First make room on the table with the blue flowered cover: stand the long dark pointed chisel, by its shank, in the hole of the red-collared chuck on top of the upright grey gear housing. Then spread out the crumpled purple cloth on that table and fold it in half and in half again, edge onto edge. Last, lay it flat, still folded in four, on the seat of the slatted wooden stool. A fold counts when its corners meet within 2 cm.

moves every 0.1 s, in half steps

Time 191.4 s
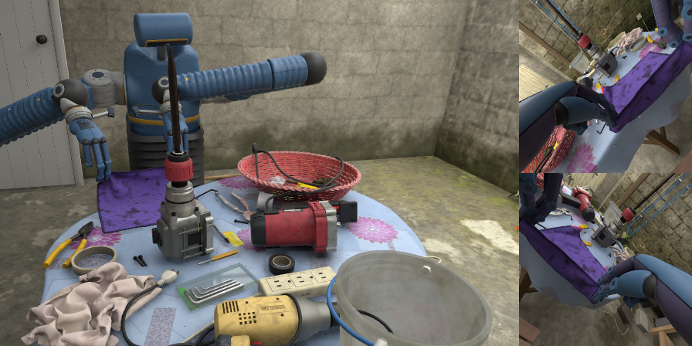C522 R402596480512598485560481422000t514533644i523545643m506545643r491536558e272598535 L445596505508598482458520589000t514460643i526456643m505455642r491464557e545533583

R525452449510506508500 L527454442509496505500
R527464444512506509500 L528464434509496505500e494502494
R530474441512508509500 L530472430511494506500e489500490
R529488438513508511500 L530484428512494507500e485508484
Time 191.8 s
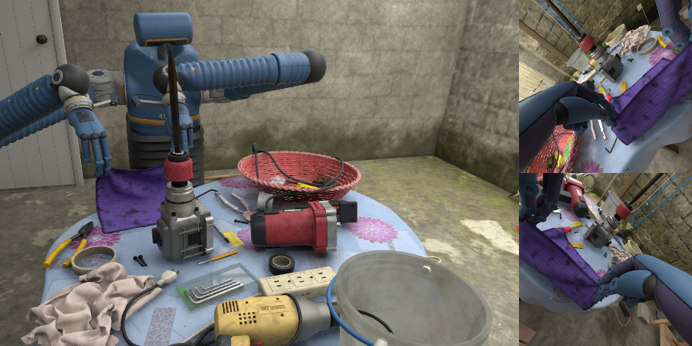C522 R406590470506600493558491419000t514533644i523545643m506545643r491536558e285592526 L450590493506599489455512589000t514460643i526456643m505455642r491464557e544532582

R528508440513508511500e567488467 L532498431512494507500e484522479
R527526442513508511500e561494473 L531512432511494506500e484530475
R526528446510506508500e556498480 L527516437509494505500e483526477
R522544457508504507500e548516485 L523528449507496505500e483532477
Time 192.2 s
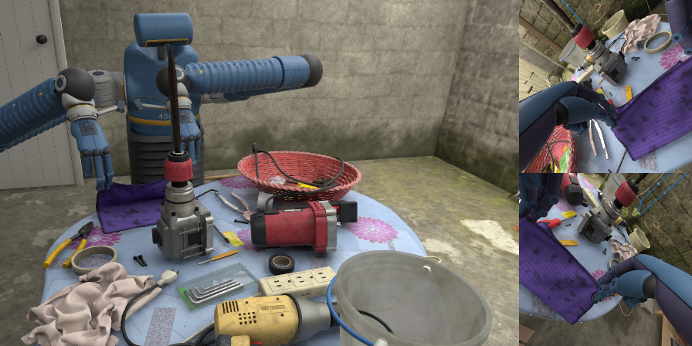C522 R412594456498600505553505415000t514533644i523545643m506545643r491536558e298590520 L456592477500600500450500587000t514460643i526456643m505455642r491464557e540536578

R518546462506504506500e538518490 L518530457503498503500e486532480
R515546469e528518493 L517532466501498503500e490530481
R514540478502502501500 L515528471
R510532484 L511526481500500500500
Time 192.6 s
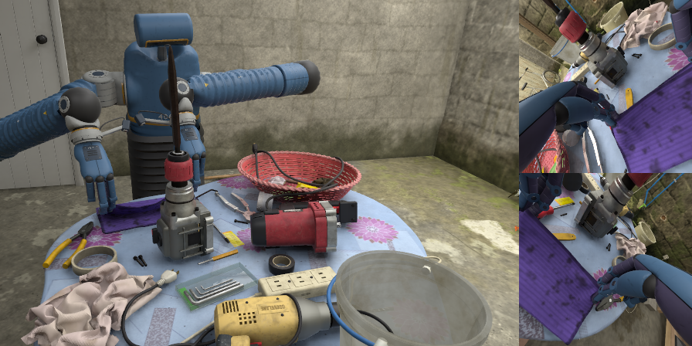C522 R415605449495599509551510415000t514533644i523545643m506545643r491536558e304593518 L460599469498600503449497586000t514460643i526456643m505455642r491464557e538541575

R507526488 L507522486500500500500
R505516493 L505516493
R503508499 L503510497
R502502501
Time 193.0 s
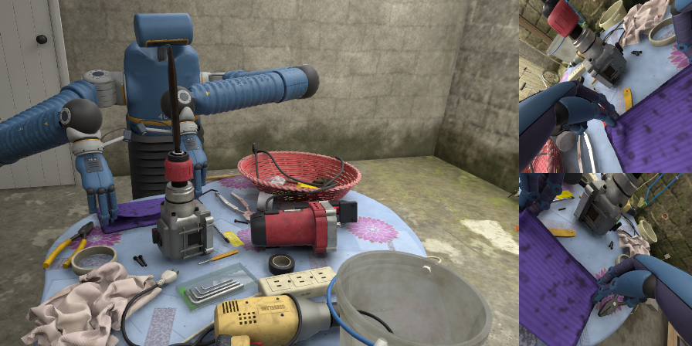C522 R416609447495599509551510414000t514533644i523545643m506545643r491536558e305595519 L461603466499600503449497586000t514460643i526456643m505455642r491464557e538543574

hold
hold
hold
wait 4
R503496499 L503496499
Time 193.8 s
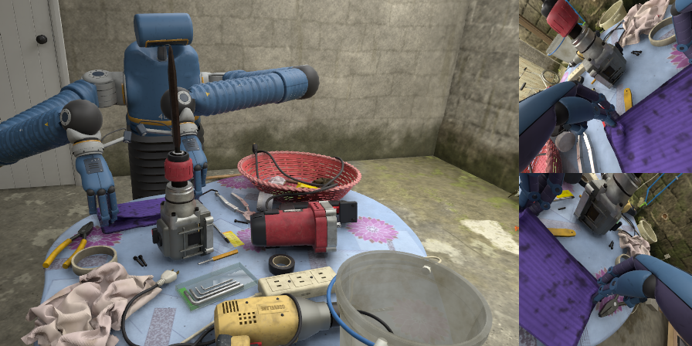C522 R416610447495599509551510414000t514533644i523545643m506545643r491536558e305595519 L461604466499600503449497586000t514460643i526456643m505455642r491464557e538544574

R504496495 L503496497500498500500
R507498492t501513499i499496496m500497496r500498502 L504496495496496499500t502489499i497504497m500503497r500502503
R507498492t501496501i501510499m501511499r500496508 L505496493494494498500t501508502i500490499m501489500r500504508
R507496492t500484501i500514500m501519500r500498507 L505496493493490495500t501521502i500480500m501482501r500501509
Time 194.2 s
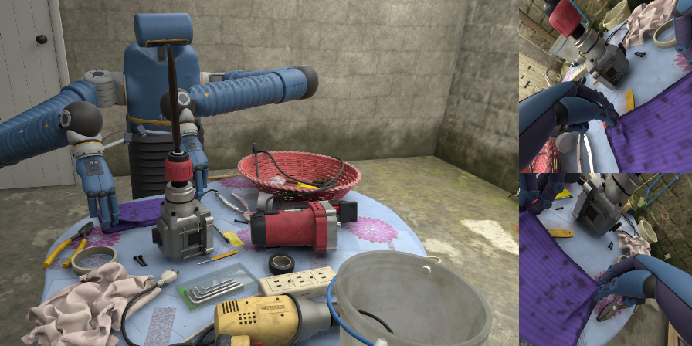C522 R417610445495599509551510414004t515533644i524552642m506552642r491533564e307595518 L462604464500600500446500584000t514463644i525450642m506448642r491467563e537544573

R505496491t500480501i500517500m500518500r500497508 L505496493491488495500t502525501i498484499m501488499r500501507
R505496491t500487500i500512500m500510500r500499506 L505496493491488495500i498488500m500490500r500502506
R507496492t500496500i500505500r500499504 L506496494491488495500t500505500r500502504
R509494488t500500499i500501500 L507494492493492495500i500498500e486498491
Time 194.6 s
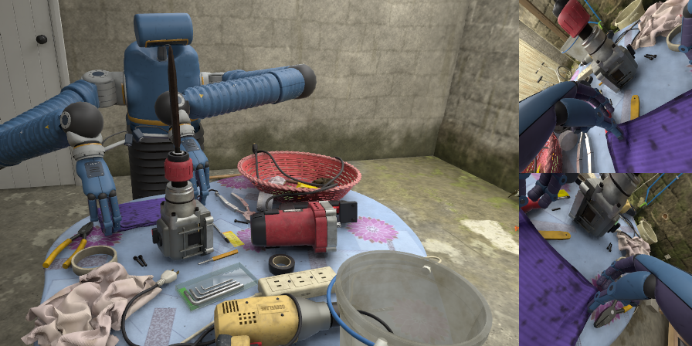C522 R419610443495599509551510415035t515516645i524566642m506566642r491531570e309595517 L463603462503600495439506579034t515484644i523434642m506435642r491469570e535543572

R509492486 L507490492497496497500
R509484486 L505480493
R509474488499500502500 L503470499498498499500
R506460494499498502500 L500458506498500499500
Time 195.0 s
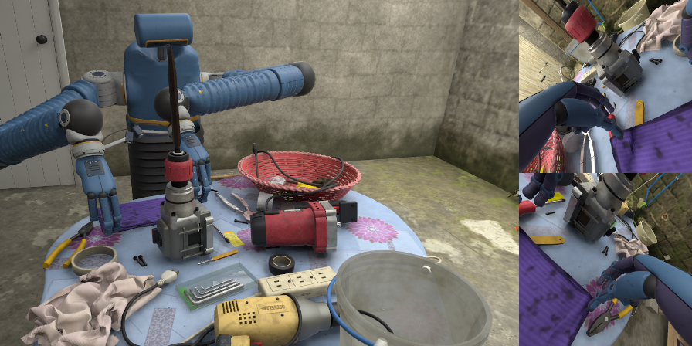C522 R420608439495599509551510415033t515518644i524566642m506566642r491531571e312593516 L464600460505600493438508578034t515484645i524434642m506434642r491469571e534541572

R501452503498494499500 L500452517497502501500
R495456513497478497500e494486500 L509454529494508504500e528488523
R490464522495458496500 L517460540488514509500e555496543
R486470527495446496500 L525460547484516514500e571506556
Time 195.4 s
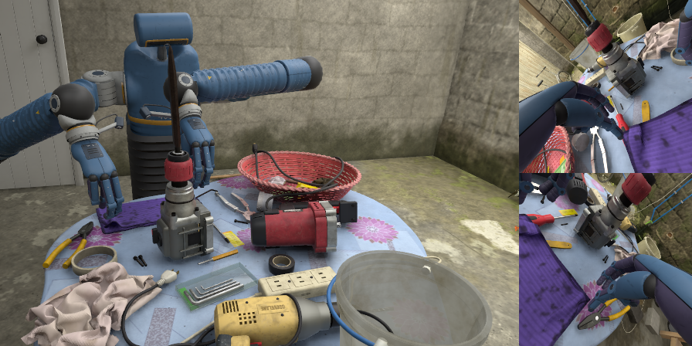C522 R419599442496600505569507428033t515518644i524566642m506566642r491531571e310590516 L465590467500599487443511582034t515484645i524434642m506434642r491469571e541537578

R485478529496440494500 L528466553484518515500
R483476528496438494500 L530466551482520515500
R483478530496438492500 L530468553482522515500
R485484529496438492500 L530468551486526516500
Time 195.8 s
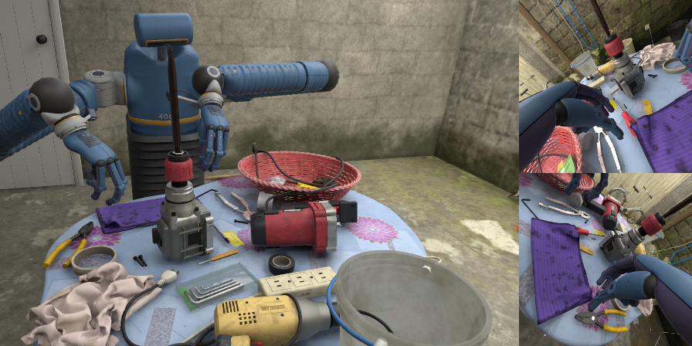C522 R416595447499600500594501465033t515518644i524566642m507566642r491531571e305592518 L471584477486596475455517588034t515484645i524434642m506434642r491469571e558541593

R487492525498438495500 L529472549490532516500e566526575
R489498524501436496500 L530474547493536514500
R489504524503436497500 L530476547493538514500
R490506522501436496500e527506495 L530476545495540515500
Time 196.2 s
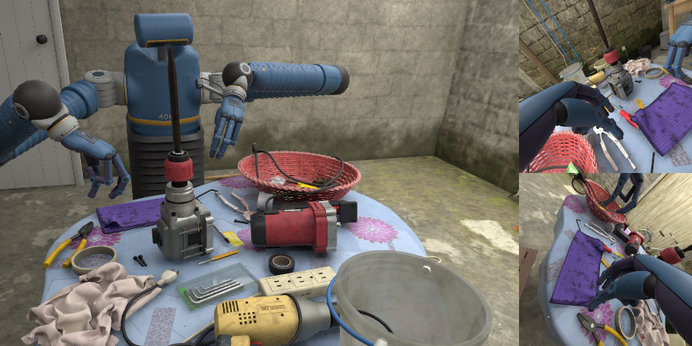C522 R413595452502600500599498512033t515518644i524566642m507566642r491531571e306595518 L476579487470592475478519596034t515484645i524434642m506434642r491469571e571546610

R490506522501438498500 L529478544495538515500
R491502518503450499500 L523478536495532513500
R493504514503464499500 L516488525497524509500
R495502507502480501500 L509492512
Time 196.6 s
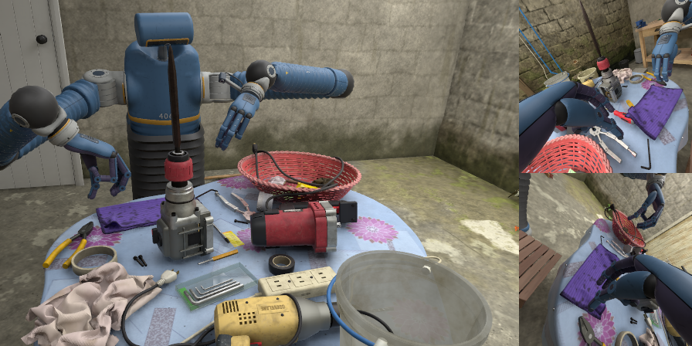C522 R412597455503600501590496543033t515518644i524566642m507566642r491531571e310595517 L480576493459589480497521598034t515484645i524434642m506434642r491469571e578551622

hold
R497494501500500500500
L497496501
R499498502
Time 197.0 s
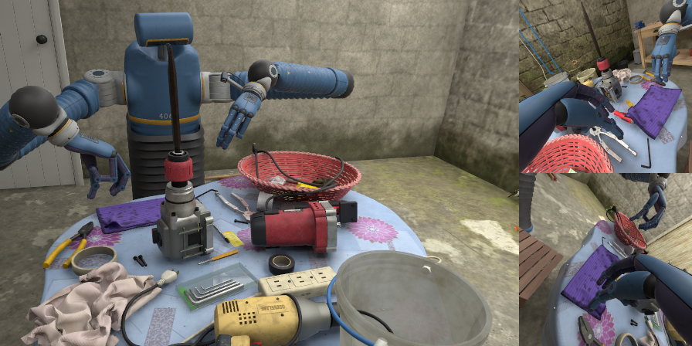C522 R412596455503600501590497544033t515518644i524566642m506566642r491531571e311595517 L480575494458589480497521598034t515484645i524434642m506434642r491469571e579551623

hold
hold
R496498501 L496498501500502500500
L494498500
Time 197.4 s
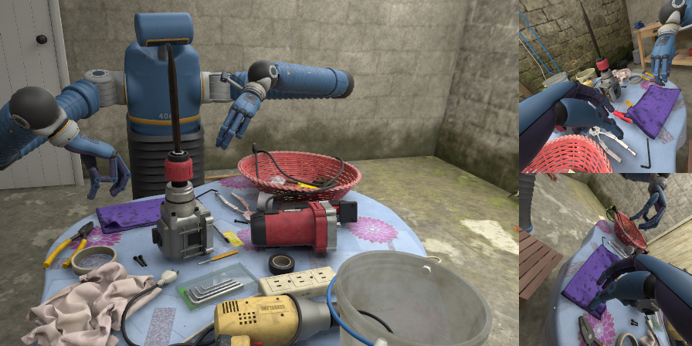C522 R412597455503600501590497544033t515518644i524566642m507566642r491531571e311595517 L480575493458589480497521598034t515484645i524434642m506434642r491469571e579551622

L496496501500500500500
hold
L499496502
R499500502i500499500m500499500
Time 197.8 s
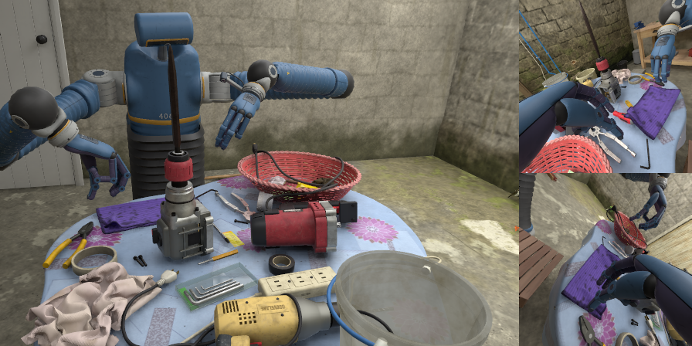C522 R412597455503600501590497544033t515518644i524566642m506566642r491531571e311595517 L480575493458589480497521598034t515484645i524434642m506434642r491469571e579551622

R499512502500498500500
R499528502
R500542500500498500500
R500546500500498500500
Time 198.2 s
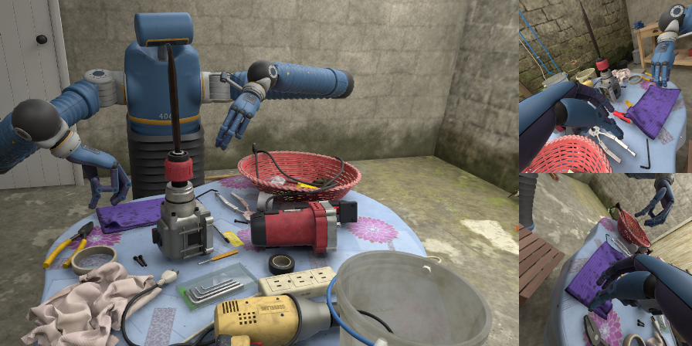C522 R412604455503600501589497545032t515518644i524565642m506565642r491531571e311599518 L480576493458589480497521598034t515484645i524434642m506434642r491469571e579551622

R499540502500498500500
R499528502500498500500e501514503
R499518502e502508501
R499510502
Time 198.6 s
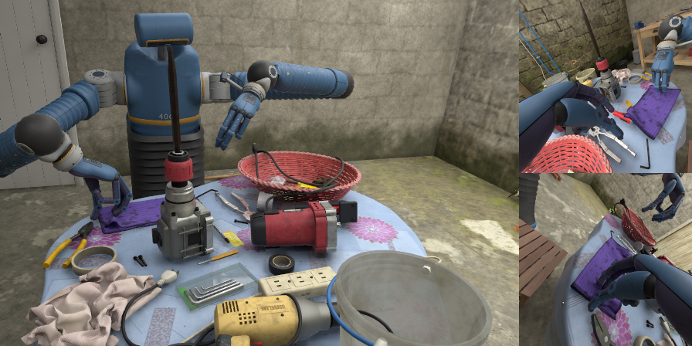C522 R412610455503600502589497546032t515518644i524565642m506565642r491531571e310602519 L480576493458589480497521598034t515484645i524434642m506434642r491469571e579552622

hold
hold
hold
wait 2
R499500502
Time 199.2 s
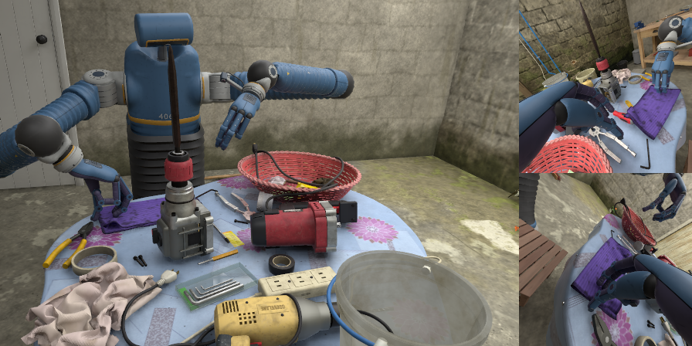C522 R412611455503600502589497546032t515518644i524565642m506565642r491531571e310602519 L480575493458589480497521598034t515484645i524434642m506434642r491469571e579552622

hold
R499500502
hold
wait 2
Rt500503500i500497500m500497500
